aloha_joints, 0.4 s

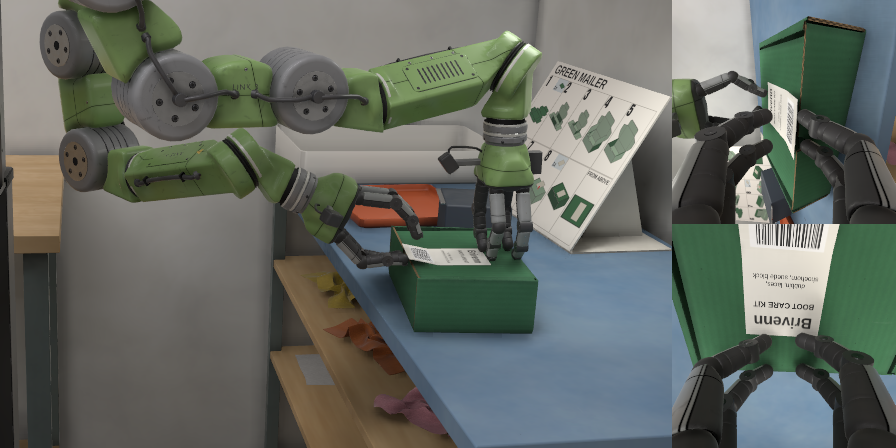R joints -19 27 50 24 41 -121 -31, 617 -16 90, 5 1 -100, -3 100 1, 23, tips 18 -19 146, 18 20 146, -18 20 146, -18 -20 147. L joints -49 -27 26 106 -30 -71 73, 481 -13 95, 91 -5 -41, -41 2 -91, 24, tips 19 20 147, 18 -20 147, -18 -20 147, -18 27 149. Torso joints 734. Base. Camera 162 -1470 531, 15 95 -27, 99 -14 5
[-0.857, -0.463, 0.455, 1.850, -0.519, -1.235, 1.270, 0.19, 0.019, 0.020, 0.147, 0.018, -0.020, 0.147, -0.018, -0.020, 0.147, -0.018, 0.027, 0.149, -0.328, 0.468, 0.879, 0.417, 0.721, -2.119, -0.541, 0.18, 0.018, -0.019, 0.146, 0.018, 0.020, 0.146, -0.018, 0.020, 0.146, -0.018, -0.020, 0.147, 0.734, 0.000, 0.000, 0.000]

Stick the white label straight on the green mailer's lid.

[-0.840, -0.451, 0.469, 1.849, -0.502, -1.236, 1.237, 0.11, 0.019, 0.019, 0.147, 0.018, -0.020, 0.147, -0.018, -0.020, 0.147, -0.018, 0.018, 0.146, -0.329, 0.452, 0.862, 0.426, 0.701, -2.093, -0.546, 0.25, 0.020, -0.021, 0.147, 0.018, 0.026, 0.149, -0.018, 0.021, 0.146, -0.018, -0.021, 0.147, 0.734, 0.000, 0.000, 0.000]
